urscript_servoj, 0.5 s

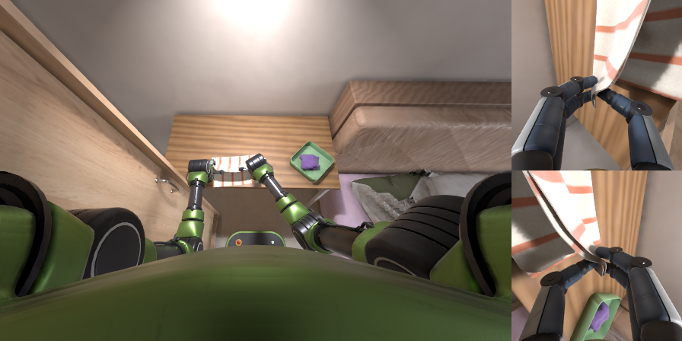R joints -32 6 76 -3 -78 32, 538 -2 885, 71 0 -71, 71 0 71, 0, tips 0 -6 141, 12 7 144, -12 6 144. L joints 3 -6 89 0 -78 -3, 522 241 884, 71 0 -71, -71 0 -71, 0, tips 0 5 141, 12 -7 144, -12 -7 144. Torso joints 806. Base. Head 0 66. Camera 93 1 1789, 41 0 -91, 0 -100 0
servoj([-0.5595, 0.1055, 1.3249, -0.0465, -1.3558, 0.5663]) # right
rq_move(255) # right
set_thumb([0.000, -0.006, 0.141]) # right
set_index([0.012, 0.007, 0.144]) # right
set_middle([-0.012, 0.006, 0.144]) # right
servoj([0.0553, -0.1071, 1.5555, 0.0011, -1.3575, -0.0517]) # left
rq_move(255) # left
set_thumb([0.000, 0.005, 0.141]) # left
set_index([0.012, -0.007, 0.144]) # left
set_middle([-0.012, -0.007, 0.144]) # left
set_torso([0.806])
set_base([0.000, 0.000, 0.0000])
set_head([-0.0004, 1.1517])

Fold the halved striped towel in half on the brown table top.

servoj([-0.5703, 0.0734, 1.2992, -0.0342, -1.3124, 0.5167]) # right
set_thumb([0.000, 0.009, 0.133]) # right
set_index([0.012, -0.006, 0.139]) # right
set_middle([-0.012, -0.006, 0.138]) # right
servoj([0.0456, -0.1589, 1.5156, -0.0031, -1.2268, 0.0159]) # left
set_thumb([0.000, -0.010, 0.133]) # left
set_index([0.012, 0.005, 0.138]) # left
set_middle([-0.012, 0.006, 0.138]) # left
set_head([0.0013, 1.1509])
